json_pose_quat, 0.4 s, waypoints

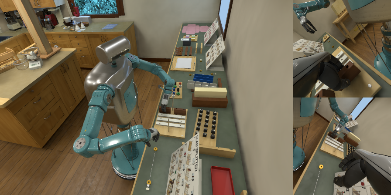R 374 -359 1072, 0 0 -100, 42 91 0, 32, tips 15 23 125, 21 71 126, 4 70 125. L 368 82 921, -1 -1 -100, 7 100 -1, 25, tips 15 -24 124, 21 -65 125, 3 -63 125. Base. Camera 566 -921 1893, -25 73 -63, 96 25 -9
{"right": {"position": [0.374, -0.359, 1.072], "rotation": [0.001, 0.216, 0.976, -0.001], "gripper": 0.032, "thumb": [0.015, 0.023, 0.125], "index": [0.021, 0.071, 0.126], "middle": [0.004, 0.070, 0.125]}, "left": {"position": [0.368, 0.082, 0.921], "rotation": [0.006, -0.037, -0.999, 0.003], "gripper": 0.025, "thumb": [0.015, -0.024, 0.124], "index": [0.021, -0.065, 0.125], "middle": [0.003, -0.063, 0.125]}, "base": [0.000, 0.000, 0.000]}

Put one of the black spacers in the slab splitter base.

{"right": {"position": [0.375, -0.359, 1.072], "gripper": 0.033}, "left": {"position": [0.368, 0.081, 0.927], "gripper": 0.032, "thumb": [0.015, -0.023, 0.124], "index": [0.021, -0.071, 0.125], "middle": [0.003, -0.070, 0.125]}}
